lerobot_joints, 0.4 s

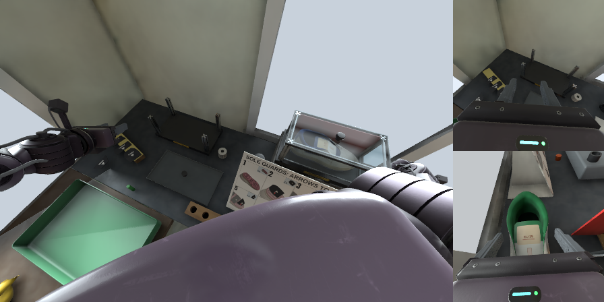R joints -40 45 40 59 -22 -62 -55, 25 -821 948, -49 -56 -67, -75 66 0, 110. L joints 41 70 -44 124 -41 -31 -84, 561 194 1225, 77 -28 -57, -35 -94 0, 51. Torso joints 928. Base. Camera 118 -26 1625, 49 -18 -85, -35 -94 0
{"right_j1.pos": -39.8, "right_j2.pos": 44.9, "right_j3.pos": 39.9, "right_j4.pos": 59.4, "right_j5.pos": -22.4, "right_j6.pos": -62.4, "right_j7.pos": -55.3, "right_grip.pos": 100, "left_j1.pos": 41.2, "left_j2.pos": 69.9, "left_j3.pos": -43.9, "left_j4.pos": 124.4, "left_j5.pos": -40.8, "left_j6.pos": -30.8, "left_j7.pos": -84.4, "left_grip.pos": 46, "t1.pos": 928.3, "forward.pos": 0.0, "left.pos": 0.0, "turn_left.pos": 0.0}

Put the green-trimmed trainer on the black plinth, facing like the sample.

{"right_j1.pos": -35.5, "right_j2.pos": 45.9, "right_j3.pos": 33.2, "right_j4.pos": 53.1, "right_j5.pos": -19.0, "right_j6.pos": -58.8, "right_j7.pos": -55.3, "right_grip.pos": 100, "left_j1.pos": 41.2, "left_j2.pos": 69.9, "left_j3.pos": -43.9, "left_j4.pos": 124.4, "left_j5.pos": -40.8, "left_j6.pos": -30.8, "left_j7.pos": -84.4, "left_grip.pos": 46, "t1.pos": 928.3, "forward.pos": 0.1, "left.pos": -0.1, "turn_left.pos": 0.0}
